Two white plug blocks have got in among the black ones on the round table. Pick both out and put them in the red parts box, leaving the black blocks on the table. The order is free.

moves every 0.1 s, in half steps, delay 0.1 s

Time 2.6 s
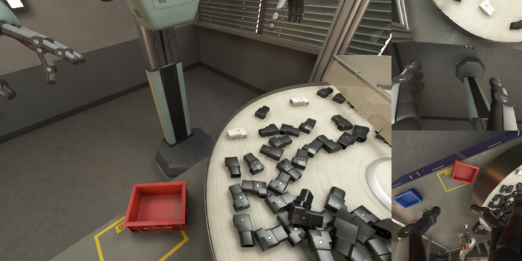C544 R416537327523595479591486538058t500459645i523602629m500535647r477602629e356469401 L583549448500600500420500440126t500576645i523426647m500426647r477426647e589463521

R524536528500490484500t500502500i500501500m500499500r500501500
R539534526499486487500t500505500
R554534527499484487500
R566530530497480486500
R578522535494478485500
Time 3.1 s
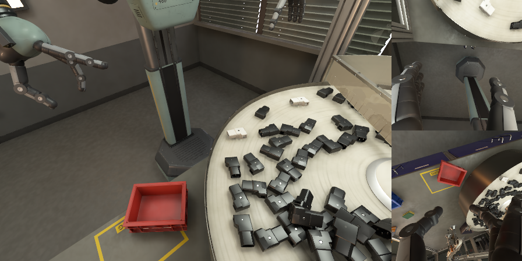C544 R427547333539591483583474549052t500463645i523602630m500533646r477602630e349484402 L583549448500600500420500440126t500576645i523426647m500426647r477426647e589463521

R587514539494476485500m500501500
R594510538493472488500
R593504536492472490500
R587500534491474491500e548624442 L501500502
R585496535489472492500e553582451
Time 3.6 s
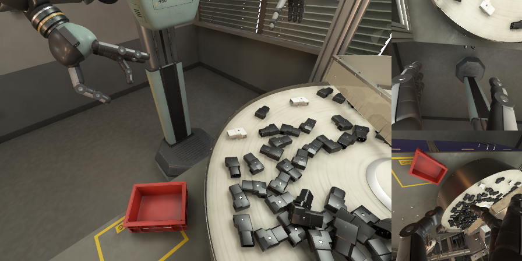C544 R452550343553584489565469569052t500464645i523601631m500534646r477601631e353502393 L583549448500600500420500440126t500576645i523426647m500426647r477426647e589463521

R590492540485470494500e558548452
R598490546486468496500e566536450
R598484546486466499500e570516448
R593484545484464500500e573502451
R590488540485466501500e579492452
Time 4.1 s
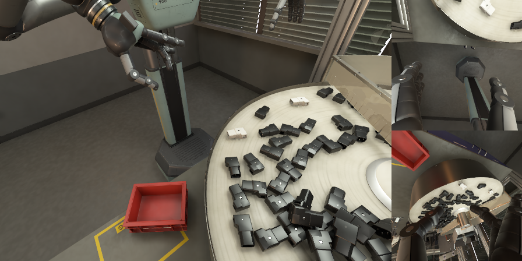C544 R480548355558581495537479590052t500464645i523601631m500534646r477601631e373516377 L583549449500600500420500440126t500576645i523426647m500426647r477426647e589463521

R588498532487466505500e584482454
R586516519491468509500e594478455
R583534509496470514500e597472460
R573552501500474516500e595470469
R569564496503478519500e597468477
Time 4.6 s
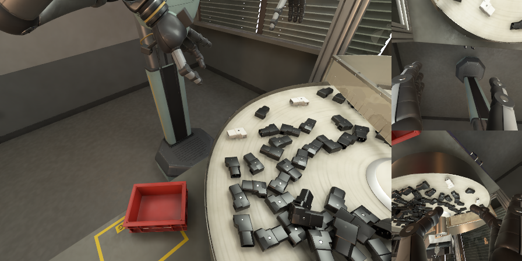C544 R501553359551586505513487598052t500464645i523601631m500534646r477601631e392511368 L583549448500600500420500440126t500576645i523426647m500426647r477426647e589462521

R563568495503480519500e596462484
R557572496499480519500e599462489
R550566495495480521500e605466495
R548562496495480521500e614466504
R543562495493480520500e611470512
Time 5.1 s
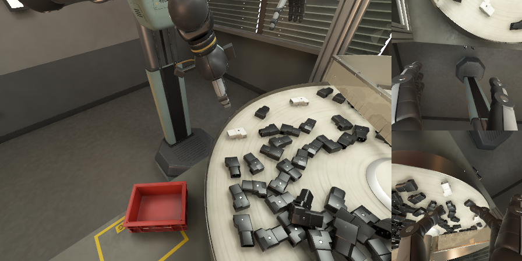C544 R518574357529595514493487599052t500464645i523601631m500534646r477601631e425499364 L583549448500600500420500440126t500576645i523426647m500426647r477426647e589462521

R538554490490480519500e609480520
R534546491488480520500
R527534492489484517500
R514516497493492508500
R500504500496498502500
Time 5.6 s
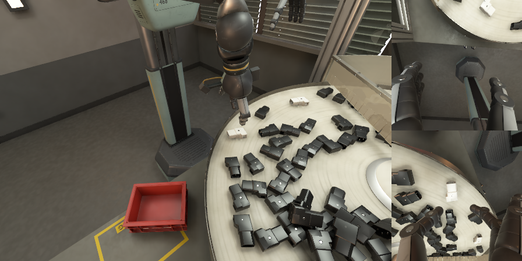C544 R527585355512599510480493598052t500464645i523601631m500534646r477601631e448497369 L583549449500600500420500440126t500576645i523426647m500426647r477426647e589463521

hold
hold
hold
R499500503
R497498504
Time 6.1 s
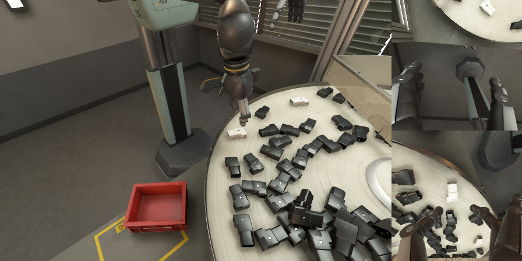C544 R526585354512599509480493598052t500464645i523601631m500534646r477601631e448497369 L583549448500600500420500440126t500576645i523426647m500426647r477426647e589463521

hold
L496496502
R496498502
hold
hold
R495510498
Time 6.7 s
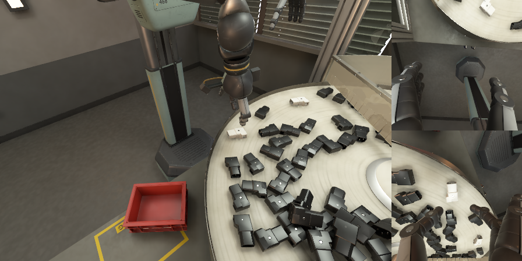C544 R526585355512599509480493598052t500464645i523601631m500534646r477601631e448497369 L583549449500600500420500440126t500576645i523426647m500426647r477426647e589463521

R491524496
R492540493500502500500
R495548496
R497550499
R499544498
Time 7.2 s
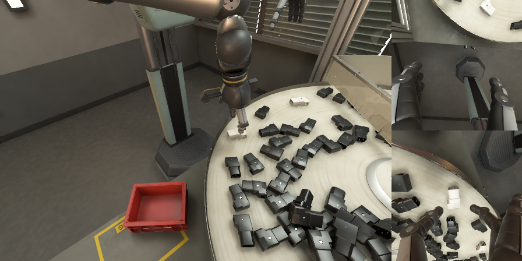C544 R525593354512599509481493598052t500464645i523601631m500534646r477601631e448501369 L583549449500600500420500440126t500576645i523426647m500426647r477426647e589463521

R497534499
R497528499
R496516500
R496506500
hold
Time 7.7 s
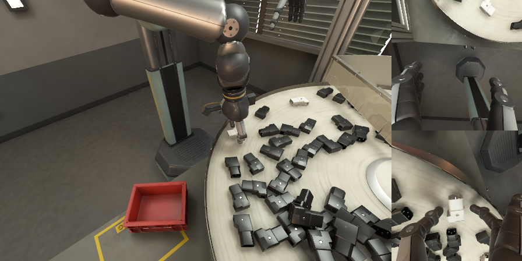C544 R525602353512599509481493598052t500464645i523601631m500534646r477601631e450506369 L583549449500600500420500440126t500576645i523426647m500426647r477426647e589463521

hold
hold
hold
hold
R496496500
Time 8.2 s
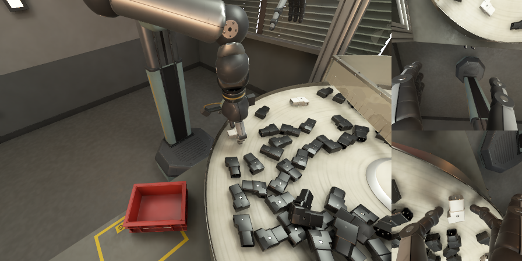C544 R525603353512599509481493598052t500464645i523601631m500534646r477601631e449507369 L583549449500600500420500440126t500576645i523426647m500426647r477426647e589463521

hold
hold
Rt500503500m500497500
Rt500516500m500492502
Rm500484496
Rm500484496
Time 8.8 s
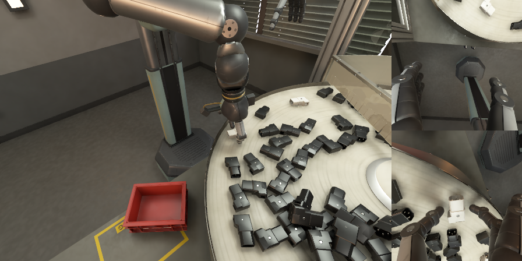C544 R525602353512599509481493598045t500468645i523601631m500531647r477601631e449506369 L583549449500600500420500440126t500576645i523426647m500426647r477426647e589463521

Rt500506500m500484495
Rt500507500m500485494
Rt500510499m500485494
R498500501t500514498m500485494
Rt500518496m500485494
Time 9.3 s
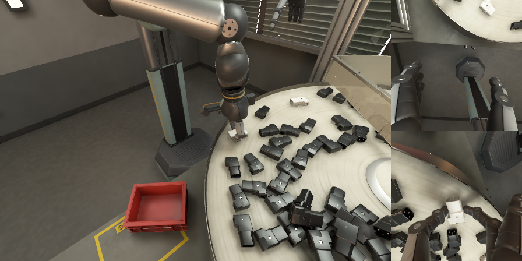C544 R525602353512599509481493598025t500476646i523601631m500519644r477601631e449506369 L583549449500600500420500440126t500576645i523426647m500426647r477426647e589463521

Rt500521494
Rt500522491
hold
R496498502
R496486502
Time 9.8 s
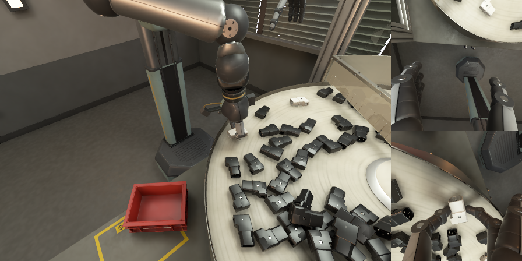C544 R525603353512599509481493598024t500482645i523601631m500524645r477601631e449507369 L583549449500600500420500440126t500576645i523426647m500426647r477426647e589463521

R494470501
R494454501
R495446503
R496448505
R496454505
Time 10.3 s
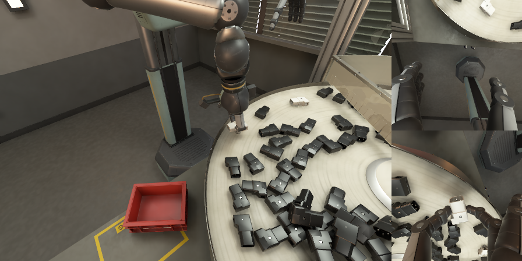C544 R524594353512599509481493598024t500483645i523601631m500525645r477601631e447502369 L583549449500600500420500440126t500576645i523426647m500426647r477426647e589463521

R496472502
R498490501
hold
hold
R496498502t500496500i500499500r500499500
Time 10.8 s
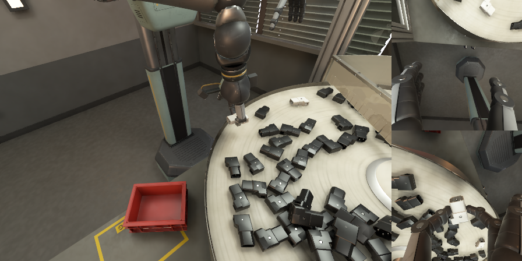C544 R524588353512599509481493598024t500483645i523601631m500525645r477601631e447499369 L583549449500600500420500440126t500576645i523426647m500426647r477426647e589463521

Rt500494500i500493506r500493506
Rt500494500i500488509r500488509
Rt500501498i500492506r500492506
Rt500510497i500485509m500488495r500485509
Rt500520495i500486508m500488495r500486508
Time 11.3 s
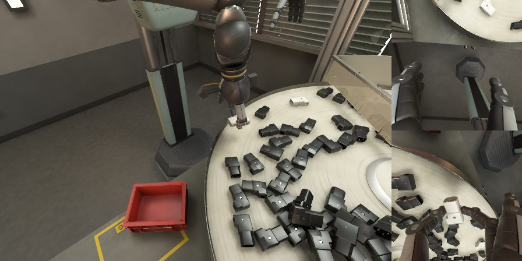C544 R524588353512599509481493598025t500471646i523591639m500514642r477591639e447499369 L583549449500600500420500440126t500576645i523426647m500426647r477426647e589463521

Ri500488506r500488506
Rt500518495i500491504m500486494r500491504
Rt500514496i500493503m500483493r500493503
Ri500493502m500482492r500493502
hold
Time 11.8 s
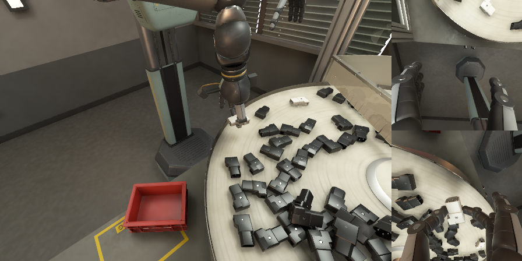C544 R524588353512599509481493598024t500475646i523573648m500517643r477573648e447499369 L583549449500600500420500440126t500576645i523426647m500426647r477426647e589463521

hold
R475490491500498500500
R448484481497492499500
R417488466494482497500
R394496453488470495500e405484481
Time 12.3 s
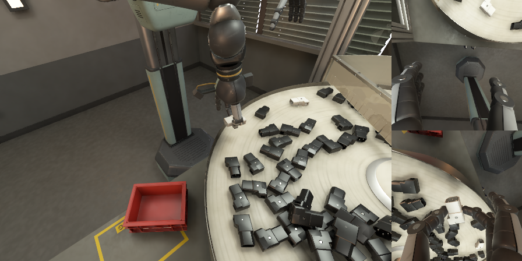C544 R519586351512599509478494597024t500475646i523569649m500517643r477569649e442498367 L583549449500600500420500440126t500576645i523426647m500426647r477426647e589463521

R382508446485462494500e399488487
R377520442485458494500e396496493
R383538441484458495500
R388552438482456496500
R398564439483456498500
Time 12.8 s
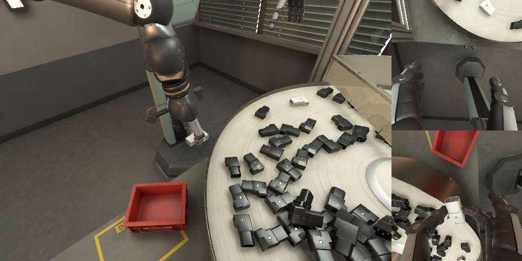C544 R486592334516599499443510582024t500475646i523569649m500517643r477569649e409497364 L583549449500600500420500440126t500576645i523426647m500426647r477426647e589463521

R404572441483458498500
R415584441481458499500
R431594449479458500500
R445600455481460499500
R461598462484466500500e517544498
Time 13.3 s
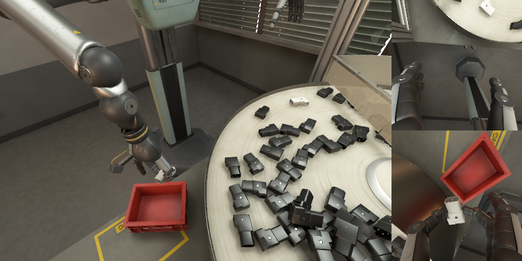C544 R464615318519598490416521550024t500475646i523569649m500517643r477569649e399507366 L583549448500600500420500440126t500576645i523426647m500426647r477426647e589463521

R480584472489476501500
R495564482494488501500
R501536493496496500500
hold
hold
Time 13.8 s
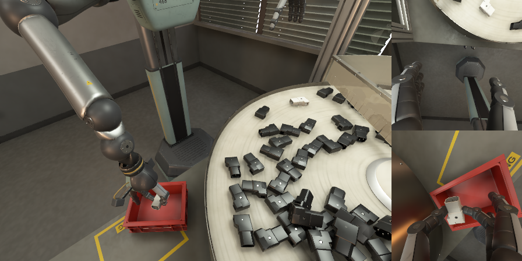C544 R460633312520597487409523535024t500475646i523569649m500517643r477569649e405515365 L583549448500600500420500440126t500576645i523426647m500426647r477426647e589463521

hold
hold
hold
R504498503
R504498503
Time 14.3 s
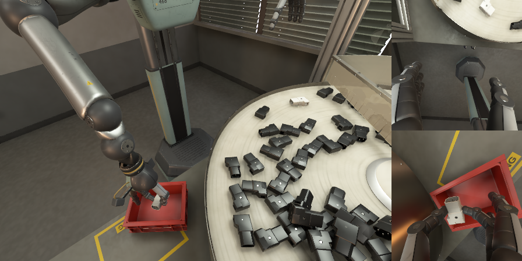C544 R460633312520597486410524535024t500475646i523569649m500517643r477569649e405515365 L583549448500600500420500440126t500576645i523426647m500426647r477426647e589463521

hold
hold
R496518502
R496540502
R500558500
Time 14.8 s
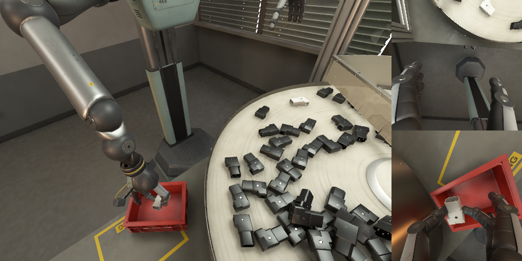C544 R460634312520597486410524536024t500475646i523569649m500517643r477569649e405516365 L583549449500600500420500440126t500576645i523426647m500426647r477426647e589463521

R501568497
R502564499
R502556504
R500544504
R497532504
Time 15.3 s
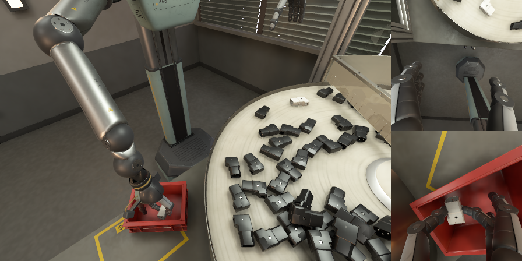C544 R460651311520597487409523535024t500475646i523569649m500517643r477569649e414528367 L583549448500600500420500440126t500576645i523426647m500426647r477426647e589463521

R499516503
hold
Ri500494501r500492502
hold
Rt500510497i500496501m500487494r500496501
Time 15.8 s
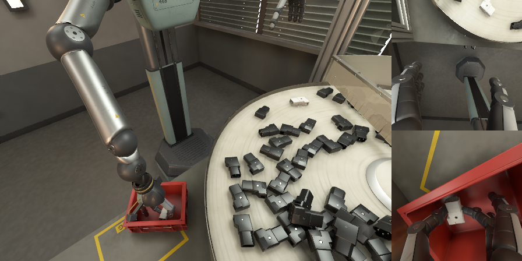C544 R460656311520597487409523535024t500475646i523568649m500517643r477569649e416532368 L583549449500600500420500440126t500576645i523426647m500426647r477426647e589463521

R501502502t500503499i500502500m500495498r500499500
R500504500t500499500i500505499m500500501r500502500
R498502501m500501500r500501500
R499496503t500499500
R497476504
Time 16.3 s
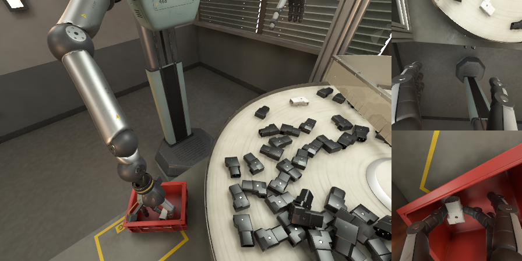C544 R460656311519597487409523536027t500474646i523568649m500519644r477569649e417532368 L583549449500600500420500440126t500576645i523426647m500426647r477426647e589463521

R497452504t500497500i500503499m500503500r500502499
R497424504t500492500i500513495m500509502r500513495
R500408512t500490499i500521490m500514503r500519491
R507392533499494498500t500493499r500517491
R519384556497486499500i500518489r500514492
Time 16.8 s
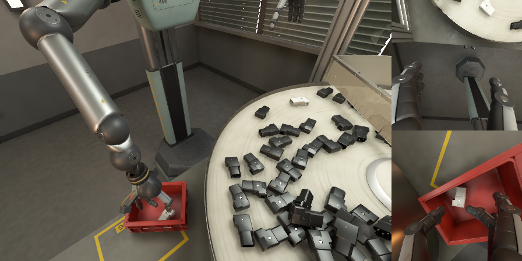C544 R460639313520597486409524535045t500466645i523584643m500529645r477583643e403516366 L583549448500600500420500440126t500576645i523426647m500426647r477426647e589463521

R537388567496474500500i500513491m500503501r500513491
R553398571496464500500i500511492r500511491
R565416572496458500500r500505496e496466500
R574426573493454499500e508476498
R583432576491452500500i500503498r500504497
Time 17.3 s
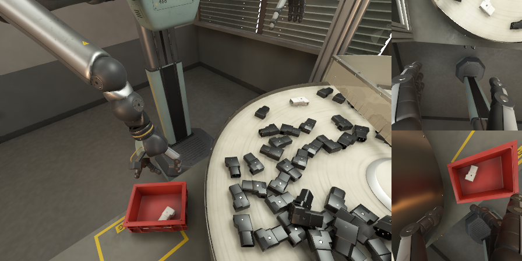C544 R471614329525596487404526510052t500464645i523600632m500534647r477597634e396505367 L583549449500600500420500440126t500576645i523426647m500426647r477426647e589463521

R587436575493454499500r500504496
R594440576492454498500
R601446572489454497500r500504496
R605452566487456498500r500504496
R603456560489456497500r500504496e587472496
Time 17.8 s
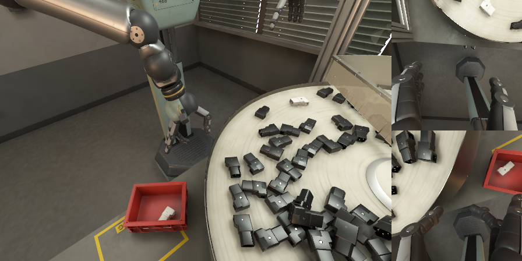C544 R496597349531595490410526465052t500464645i523602630m500534647r477599633e406498365 L583549448500600500420500440126t500576645i523426647m500426647r477426647e589463521

R605458559489456497500
R605462559486456496500
R609468561486456496500
R610470563486456496500r500504496
R611474560485458494500
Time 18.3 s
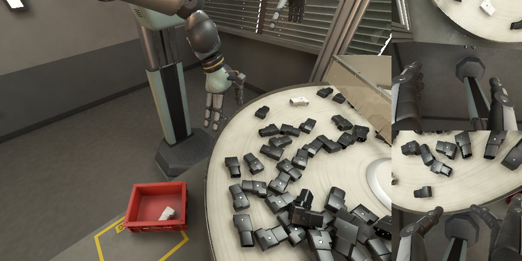C544 R526587365536593493433521429052t500464645i523601630m500534647r477598633e430491365 L583549449500600500420500440126t500576645i523426647m500426647r477426647e589463521

R612476555485458494500
R614482554484458495500r500504496e604488539
R616486553483458494500e607488549
R615494551483456494500e604492557
R608498548483458494500
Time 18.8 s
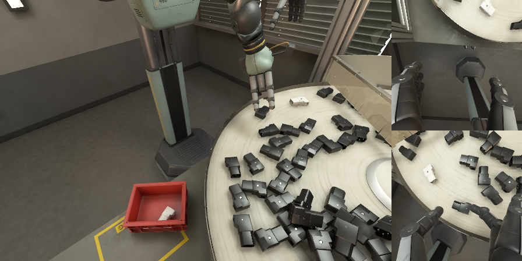C544 R561581382543590497472510404052t500464645i523601630m500534647r477598633e463487378 L583549449500600500420500440126t500576645i523426647m500426647r477426647e589463521

R602504544485468494500r500504496
R592510539488478495500
R578512530494486497500
R556512519496494497500
R528506510r500504496
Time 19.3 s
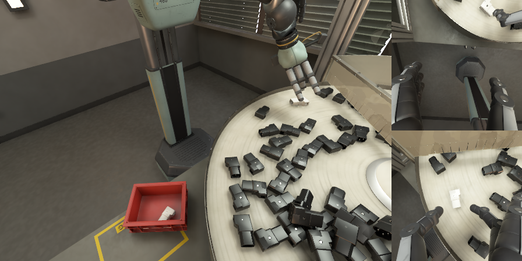C544 R585583392546589498496500400052t500464645i523601630m500534647r477598633e481491391 L583549449500600500420500440126t500576645i523426647m500426647r477426647e589462521

R506500503
hold
R495498498
Rr500504496
hold
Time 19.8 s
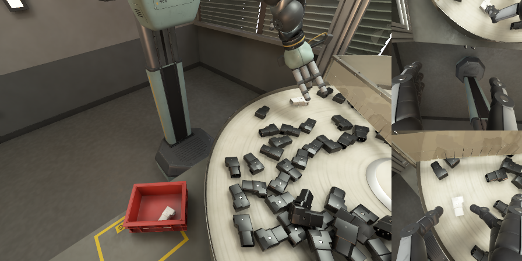C544 R589585393547588498496500400052t500464645i523601630m500534647r477597634e484493395 L583549449500600500420500440126t500576645i523426647m500426647r477426647e589462521

R496498500
R493498499
Rr500504497
hold
hold
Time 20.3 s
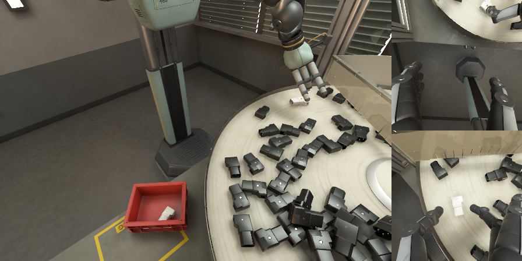C544 R589585393547588498496499400052t500464645i523601630m500534647r477597634e484493394 L583549449500600500420500440126t500576645i523426647m500426647r477426647e589462521

Rr500504496
R496508502
R496526502r500504497
R498542501500502500500r500502498
R498550501r500503497
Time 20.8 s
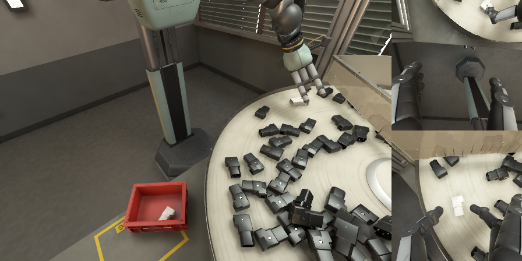C544 R589589393547588498496500400052t500464645i523601630m500534647r477601631e485497395 L583549449500600500420500440126t500576645i523426647m500426647r477426647e589462521

R497548504500502500500
R497546504
R496538502
R496532500
R496522502
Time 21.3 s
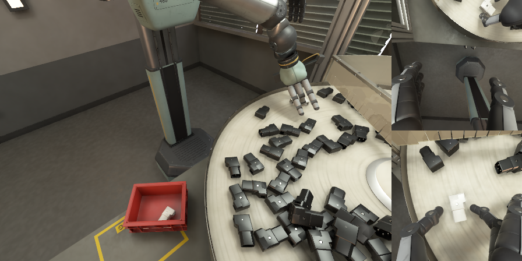C544 R589600393546588497495500400052t500464645i523601630m500534647r477603629e486504397 L583549449500600500420500440126t500576645i523426647m500426647r477426647e589462521

R496508502
hold
hold
hold
Rm500490501
Rm500484496
